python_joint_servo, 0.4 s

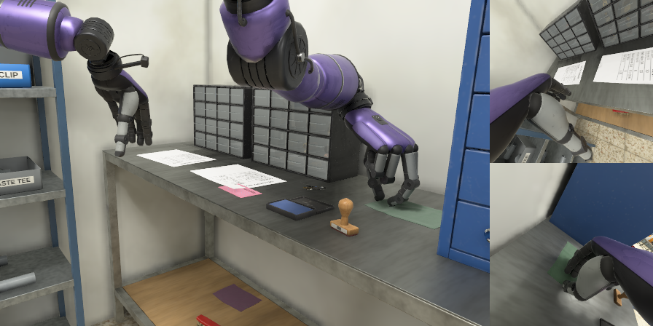R joints 35 11 22 53 -40 -102 109, 667 -780 905, -1 -2 -100, -73 -68 3, 21, tips 27 60 216, 40 106 218, 10 109 217, -17 72 100, -38 72 90. L joints 63 13 -92 87 25 -74 85, 764 -27 1005, 0 0 -100, -100 0 0, 168, tips 26 19 216, 37 -182 218, 7 -183 219, -22 -184 213, -49 -181 180. Torso joints 797. Camera -349 -502 1207, 97 11 -22, 11 -99 1
right.servo_j([0.609, 0.196, 0.385, 0.921, -0.691, -1.785, 1.911])
right.gripper.move(0.021)
right.move_thumb(0.027, 0.060, 0.216)
right.move_index(0.040, 0.106, 0.218)
right.move_middle(0.010, 0.109, 0.217)
right.move_ring(-0.017, 0.072, 0.100)
right.move_little(-0.038, 0.072, 0.090)
left.servo_j([1.091, 0.228, -1.612, 1.515, 0.440, -1.296, 1.490])
left.gripper.move(0.168)
left.move_thumb(0.026, 0.019, 0.216)
left.move_index(0.037, -0.182, 0.218)
left.move_middle(0.007, -0.183, 0.219)
left.move_ring(-0.022, -0.184, 0.213)
left.move_little(-0.049, -0.181, 0.180)
torso.move(0.797)

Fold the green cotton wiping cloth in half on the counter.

right.servo_j([0.612, 0.197, 0.383, 0.905, -0.695, -1.783, 1.917])
right.gripper.move(0.011)
right.move_thumb(0.027, 0.066, 0.215)
right.move_index(0.040, 0.102, 0.218)
right.move_middle(0.010, 0.105, 0.217)
right.move_ring(-0.018, 0.075, 0.098)
right.move_little(-0.038, 0.073, 0.089)
